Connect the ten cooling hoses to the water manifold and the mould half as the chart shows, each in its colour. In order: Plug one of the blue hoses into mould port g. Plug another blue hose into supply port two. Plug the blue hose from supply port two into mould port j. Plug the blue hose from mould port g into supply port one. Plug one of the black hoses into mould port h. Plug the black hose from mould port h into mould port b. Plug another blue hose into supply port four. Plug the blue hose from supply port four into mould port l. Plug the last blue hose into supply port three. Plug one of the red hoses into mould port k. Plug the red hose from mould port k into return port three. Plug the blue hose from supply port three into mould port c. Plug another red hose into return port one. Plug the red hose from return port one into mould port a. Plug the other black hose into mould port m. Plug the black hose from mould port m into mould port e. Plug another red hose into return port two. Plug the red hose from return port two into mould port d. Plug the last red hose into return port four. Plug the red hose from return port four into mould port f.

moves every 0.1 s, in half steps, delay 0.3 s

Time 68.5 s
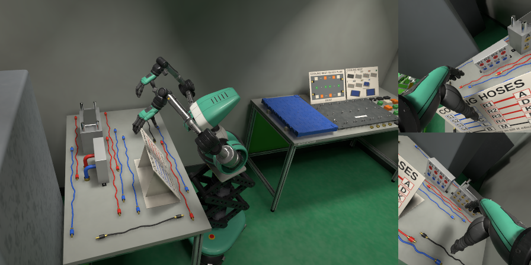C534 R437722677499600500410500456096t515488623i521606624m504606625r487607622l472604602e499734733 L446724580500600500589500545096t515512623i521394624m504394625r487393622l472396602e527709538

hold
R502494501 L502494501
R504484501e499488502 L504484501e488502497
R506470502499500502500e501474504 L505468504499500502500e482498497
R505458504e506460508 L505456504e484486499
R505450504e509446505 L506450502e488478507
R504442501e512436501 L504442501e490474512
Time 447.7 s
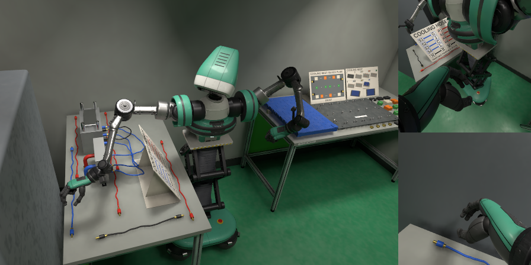C534 R373778485473586458412460474028t515526624i524569625m506568625r490541566l478539560e418707588 L627739594509591540600491498029t515475624i524431625m507432625r490460566l479461560e648666648

R507562495
R504532498
hold
hold
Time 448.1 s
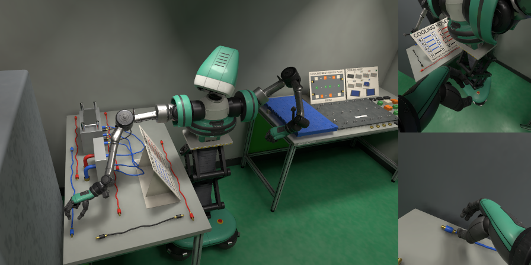C534 R375793484473586458412460474028t515526624i524569625m506568625r490541566l478539560e419717582 L627739594509591540600491498029t515475624i524431625m507432625r490460566l479461560e648666648

hold
R494504492501498491500
R488512483503498481500
R483516477503498471500
R482520473502498464500
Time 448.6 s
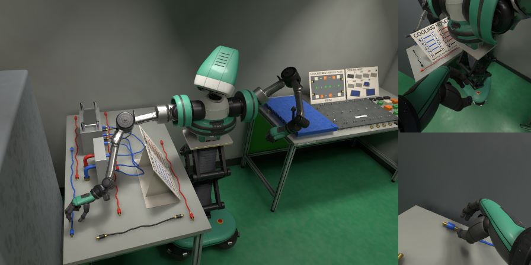C534 R375795484473587458412460474028t515526624i524569625m506568625r490541566l478539560e420719581 L627739594509591540600491498029t515475624i524431625m507432625r490460566l479461560e648666648

R481524471500498465500
R485532474501498471500
R490534482500498480500
R497534493
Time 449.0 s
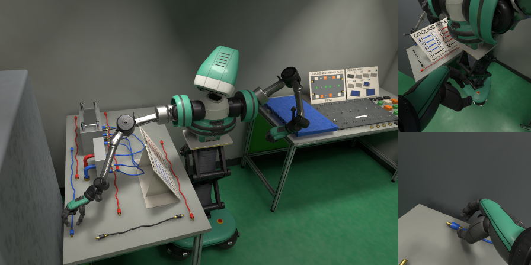C534 R372799479493591459406480472028t515526624i524569625m506568625r490541566l478539560e422724578 L627739594509591540600491498029t515475624i524431625m507432625r490460566l479461560e648666648

R500528500
R499520503
R498510501
Rt498499500
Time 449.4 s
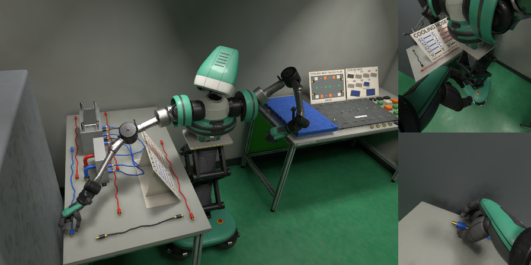C534 R371807476504591459405491471028t515526624i524569625m506568625r490541566l478539560e426731573 L627739594509591540600491498029t515475624i524431625m507432625r490460566l479461560e648666648

hold
Rm500500501
Rt498503500i500499500m500499500
R500504500t499510498i499495499m500496499r500500498l501500498
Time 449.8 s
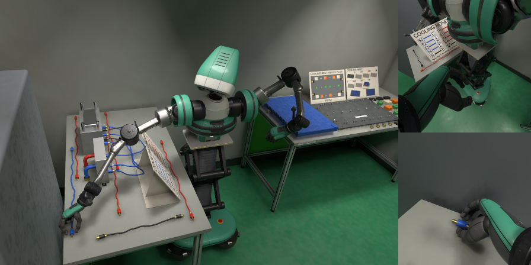C534 R370807476504591458405491471028t517526624i524569625m506568625r490541566l478539560e426732573 L627739594509591540600491498029t515475624i524431625m507432625r490460566l479461560e648666648

R502502499t500517496i499492498m500493498r500500497
Rt500517495i499492498m500492498l501500497
Ri499494498r500500497
Ri499493499m499494499r500500497l501500498
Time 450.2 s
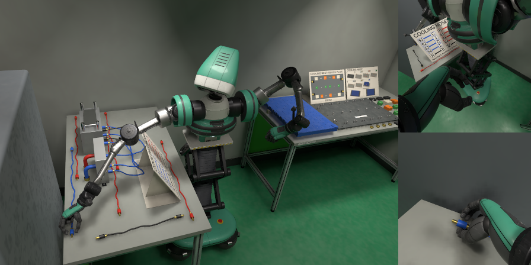C534 R371807476504591459405491471020t516531623i523566625m506566624r490541565l479539559e426731573 L627739594509591540600491498029t515475624i524431625m507432625r490460566l479461560e648666648

R500500500m499494498l501500498
Rt500505499i500496500m500495499r500500497l500500498
Rt500507498i500495498m500495498l500500498
R500498500i500496499m500496499r500501497l500500498
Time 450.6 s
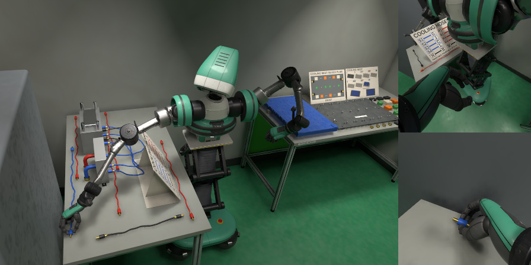C534 R370807476504591459405491471013t516535622i523563625m506564624r490540561l479539556e426731573 L627739594509591540600491498029t515475624i524431625m507432625r490460566l479461560e648666648

R504484500t501510497m500495498l500501498
R506464499t500507498i500497499m500497499r500501498
R511440500t500508498i500495499m500495499l500501499
R514424498499500498500r500501499l500501499
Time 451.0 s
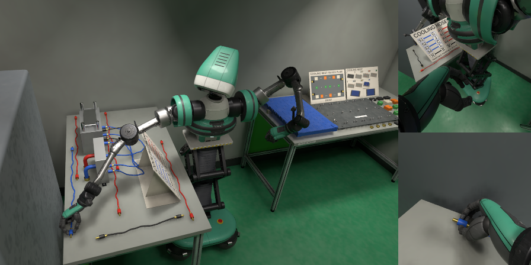C534 R371807476504591459405491471014t516534623i523563625m506563624r490541558l479540553e425730573 L627739594509591540600491498029t515475624i524431625m507432625r490460566l479461560e648666648

R519414498497500499500t501509498i499495499m499494498
R521408498497498497500t501511496i499495498m499494497r499501499l500501499
R523402497496498495500t501513496i499494498m499493497r499501499
R526398495496500495500t502514495m500493497
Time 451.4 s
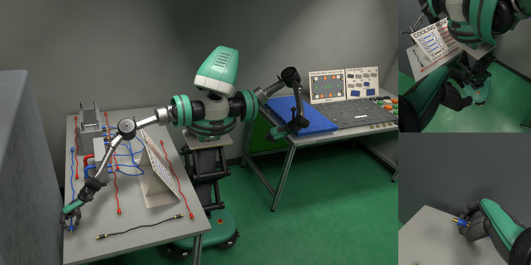C534 R373794475504591458405491471014t516534623i524562625m507563625r490542557l478541552e421721578 L627739594509591540600491498029t515475624i524431625m507432625r490460566l479461560e648666648

R528398495494500496500t501515495i499493498m500492497
R529398496494498496500
R527398497493498494500
R526398495493498494500e494480522
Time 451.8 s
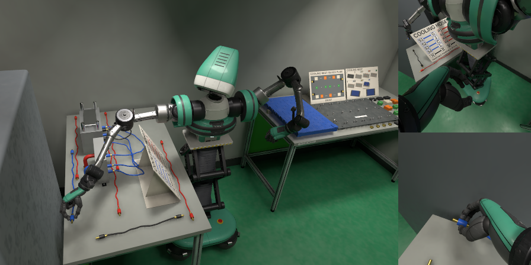C534 R378774475506589455405492471013t516534623i523562625m506563624r490543556l478542551e418711584 L627739594509591540600491498029t515475624i524431625m507432625r490460566l479461560e648666648

R526396495494500496500
R527398497494500496500
R529400501494500496500t501512496m500493497
R532400504494500496500t501511497i499494499m500494498
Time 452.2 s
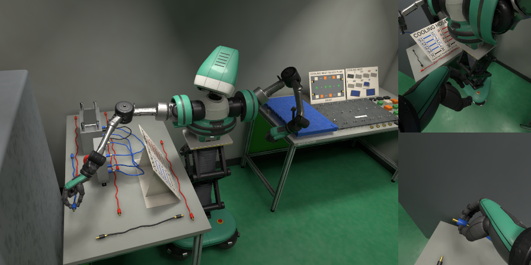C534 R384753474509587451405493471013t516535623i523562625m506563625r490543556l478542551e417706589 L627739594509591540600491498029t515475624i524431625m507432625r490460566l479461560e648666648

R532398508495502498500t501509498i499495499
R535398511495504498500t501510497
R536400513495504498500t501512496i499494498m499493497
R537402515495504498500t501515495i499493498e501506493
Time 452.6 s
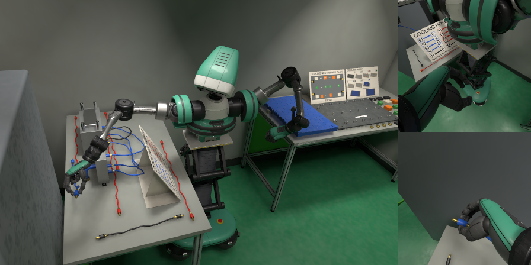C534 R390732474511584447404494472013t516534623i523562625m506563625r490543556l478542551e417703592 L627739594509591540600491498029t515475624i524431625m507432625r490460566l479461560e648666648

R537402515495504498500m500492497e503516481
R535402516495506498500t502516495i499492498m500491497
R537400515495506498500
R537402515496504500500
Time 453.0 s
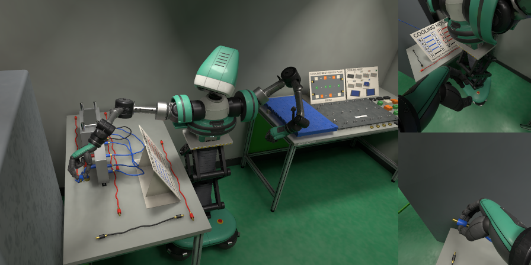C534 R397711477510582444403494475013t516534624i523562625m506563625r490543556l478542551e417704590 L627739594509591540600491498029t515475624i524431625m507432625r490460566l479461560e648666648

R537404515495504498500
R539404514495506498500e550520403
R540400513493506499500e547482426
R539400516494506501500e539458449 Le499496498
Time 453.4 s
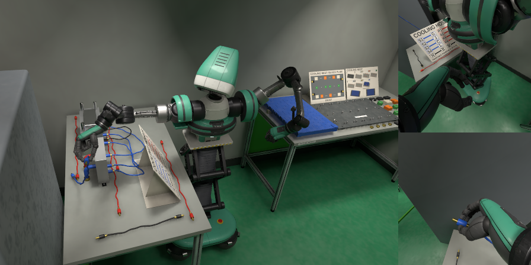C534 R404691481508580440402494479013t516534624i523562625m506562625r490543556l478542551e422713575 L627739594509591540600491498029t515475624i524431625m507432625r490460566l479461560e648666648

R532418514e532454467
R520440511496504502500e522464480
R511468504e512480488
R503490501e505496496
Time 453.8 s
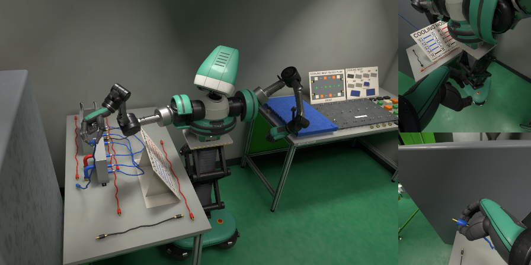C534 R412671484507577437402495483013t516534624i523562625m506562625r490543556l478542551e430706564 L627739594509591540600491498029t515475624i524431625m507432625r490460566l479461560e648666648

Re500498500
hold
hold
hold
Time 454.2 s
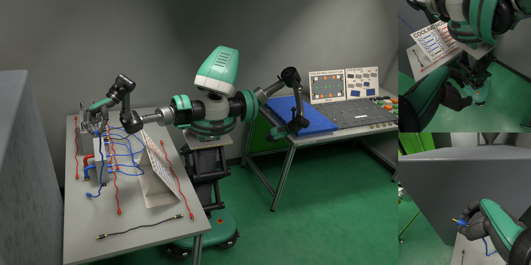C534 R414665485506576436401494484013t516534624i523562625m506562625r490543556l478542551e432704562 L627739594509591540600491498029t515475624i524431625m507432625r490460566l479461560e648666648

Rt500516494
hold
hold
hold
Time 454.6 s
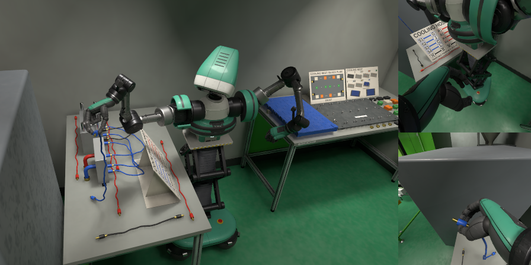C534 R414665485506576436401494484013t516534624i523562625m506562625r490543556l478542551e432704562 L627739594509591540600491498029t515475624i524431625m507432625r490460566l479461560e648666648

hold
hold
hold
R499518513503506501500e483506520
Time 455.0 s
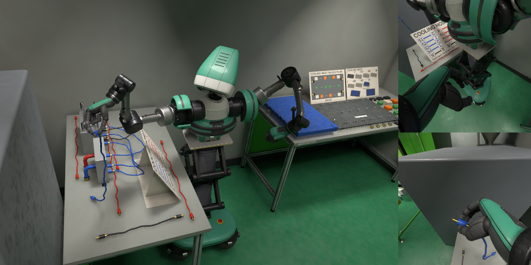C534 R414665485506576436401494484013t516534624i523562625m506562625r490543556l478542551e432704562 L627739594509591540600491498029t515475624i524431625m507432625r490460566l479461560e648666648

R500540530505512502500e465514541
R497562549507520501500
R497574558507522501500
R496580562510524502500
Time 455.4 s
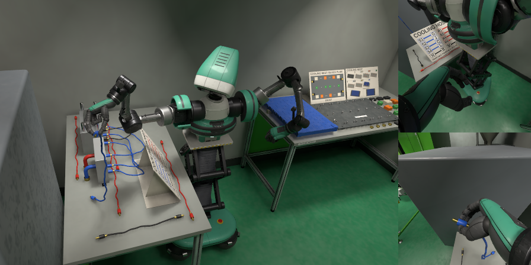C534 R414671488501578437401494490013t516534624i523562625m506562625r490543556l478542551e428705566 L627739594509591540600491498029t515475624i524431625m507432625r490460566l479461560e648666648

R496580562512526502500
R496580562512526502500
R496580562511524500500e474480587
R496580562511524500500e481474582
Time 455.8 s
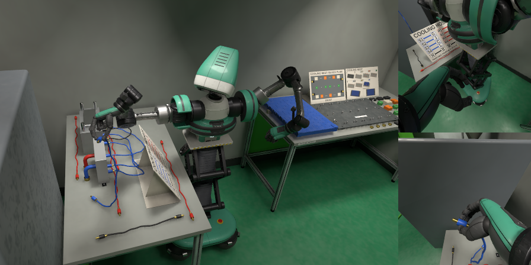C534 R413685500491581441400492505013t516534624i523562625m506562625r490543556l478542551e419709582 L626739594509591540600491498029t515475624i524431625m507432625r490460566l479461560e648666648

R496578562511526500500e489468572
R496576563511526500500e494472563
R496578562513526499500e499468559
R497580560512526497500e504462555
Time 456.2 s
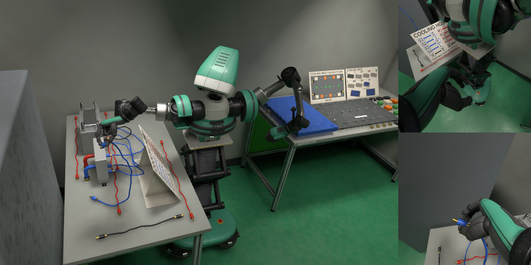C534 R412702512480584449403491522013t516534624i523562625m506562625r490543556l478542551e415704599 L627739594509591540600491498029t515475624i524431625m507432625r490460566l479461560e648666648

R495580561510526498500e511448552
R495578561510524498500e517440545
R496576562510524498500e523436534
R495578561512526497500e525436522
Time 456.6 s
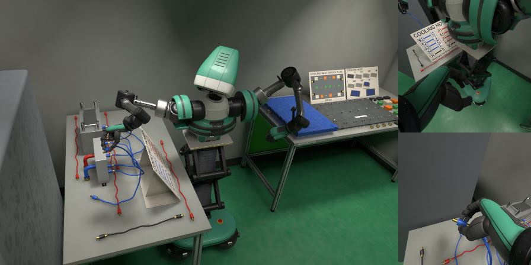C534 R411719525472587460409489539013t516534624i523562625m506562625r490543556l478542551e416696611 L627739594509591540600491498029t515475624i524431625m507432625r490460566l479461560e648666648

R497578560512526497500e528436510
R497578560509526496500e524450501
R495578561509526496500
R495578561509526496500
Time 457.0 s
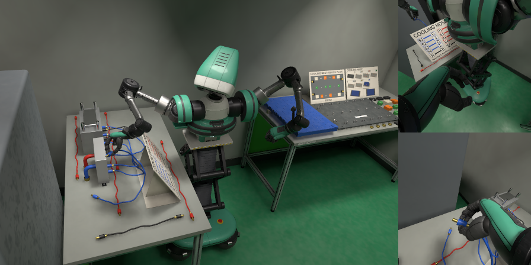C534 R411736538467590471417487554013t516534624i523562625m506562625r490543556l478542551e422682616 L627739594509591540600491498029t515475624i524431625m507432625r490460566l479461560e648666648

R495578559509526496500
R495580559509526496500
R495580561510526493500
R495578561508526494500
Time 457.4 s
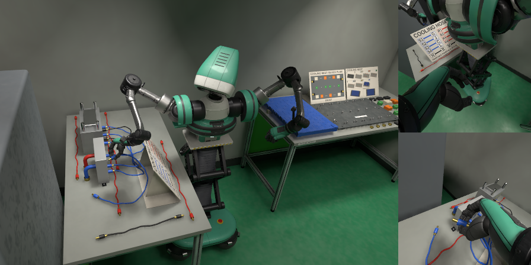C534 R410752551465592483428485568013t516534624i523562625m506562625r490543556l478542551e423680615 L627739594509591540600491498029t515475624i524431625m507432625r490460566l479461560e648666648

R495574559508526494500
R496562547507522495500
R498546536505514496500e493518490
R499522518504508498500
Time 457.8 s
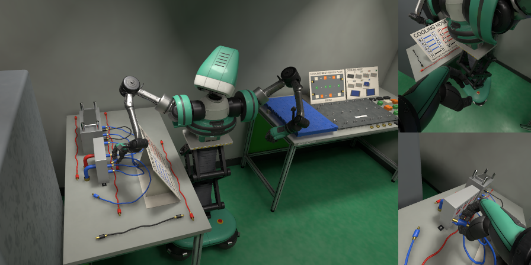C534 R409769564466594495441484579013t516534624i523562625m506562625r490543556l478542551e422682612 L627739594509591540600491498029t515475624i524431625m507432625r490460566l479461560e648666648

R501506506t501513496i500494498
Rt500510497i500495498m500493497
hold
hold
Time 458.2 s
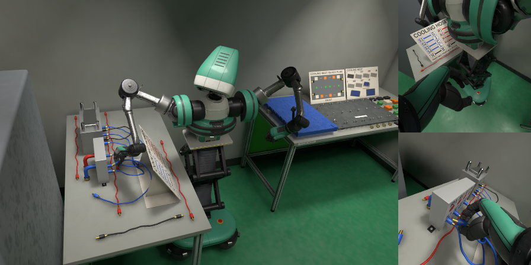C534 R409775568468595500447482583013t516534624i523562625m506562625r490543556l478542551e420684610 L627739594509591540600491498029t515475624i524431625m507432625r490460566l479461560e648666648

B500501494
B500503480
B500506461
B500509447
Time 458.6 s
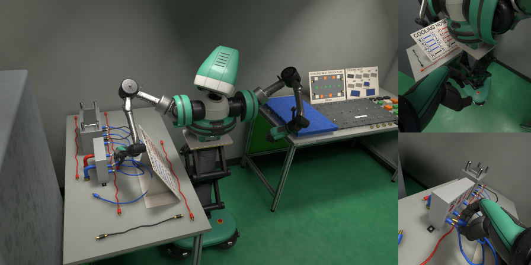C534 R408775569468595500447482583013t516534624i523562625m507562625r490543556l478542551e420684611 L626739593509591540600491497029t515475624i524431625m507432625r490460566l479461560e648666647

B499510440
B499509442
B500508451
B500505467
